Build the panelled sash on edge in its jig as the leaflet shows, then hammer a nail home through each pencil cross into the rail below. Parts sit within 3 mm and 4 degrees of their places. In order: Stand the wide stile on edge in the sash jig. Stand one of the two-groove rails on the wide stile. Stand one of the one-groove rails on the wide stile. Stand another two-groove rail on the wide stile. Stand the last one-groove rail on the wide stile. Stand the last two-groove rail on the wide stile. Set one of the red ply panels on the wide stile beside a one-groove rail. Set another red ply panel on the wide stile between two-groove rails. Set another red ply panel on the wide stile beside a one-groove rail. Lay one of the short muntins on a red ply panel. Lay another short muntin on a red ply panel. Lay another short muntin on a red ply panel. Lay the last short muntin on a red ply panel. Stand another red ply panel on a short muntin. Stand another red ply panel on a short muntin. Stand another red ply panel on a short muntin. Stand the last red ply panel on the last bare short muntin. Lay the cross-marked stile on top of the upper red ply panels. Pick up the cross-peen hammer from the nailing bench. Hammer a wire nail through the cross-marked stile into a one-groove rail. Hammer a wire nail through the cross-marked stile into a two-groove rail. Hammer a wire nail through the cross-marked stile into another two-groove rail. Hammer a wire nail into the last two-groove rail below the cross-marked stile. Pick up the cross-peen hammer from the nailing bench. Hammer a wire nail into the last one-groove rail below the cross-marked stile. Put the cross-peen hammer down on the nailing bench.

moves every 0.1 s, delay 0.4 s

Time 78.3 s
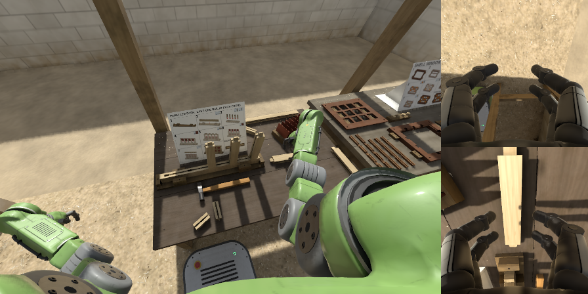C553 R600680377500600500519500402056t519464647i518536647m482536647r482464647e570615306 L333696283487599505475491596050t518533647i518467646m482467646r482533647e412633248 E486553

hold
hold
hold
hold
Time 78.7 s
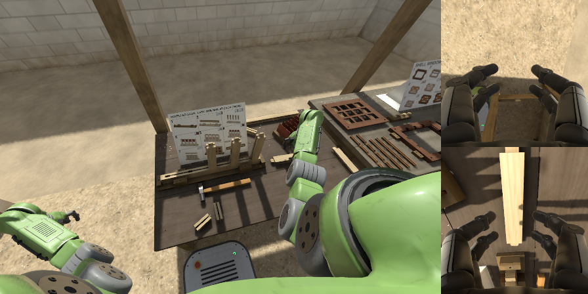C552 R599680379500600500519500402056t519464647i518536647m482536647r482464647e568615308 L331695284486599506475491596050t518533647i518467646m482467646r482533647e410633250 E486553

hold
hold
R500512499
R499524499
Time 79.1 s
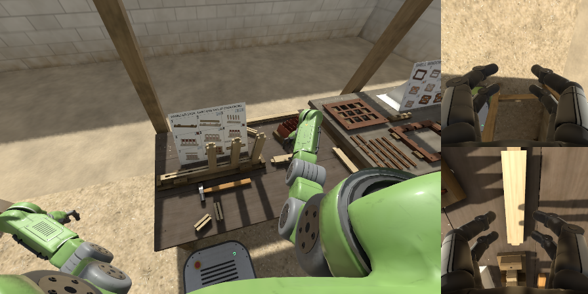C553 R599680378500600500519500402056t519464647i518536647m482536647r482464647e569615307 L332696284487599505475491596050t518533647i518467646m482467646r482533647e411633249 E486553

R499528499500501500500
R500524500
R501523499
R501520498
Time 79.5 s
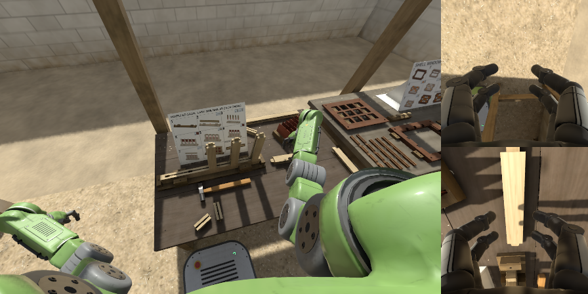C552 R599684378500600500519500402056t519464647i518536647m482536647r482464647e569616308 L332696284486599506475491596050t518533647i518467646m482467646r482533647e411633249 E486553

R500512499
R500504499
hold
hold
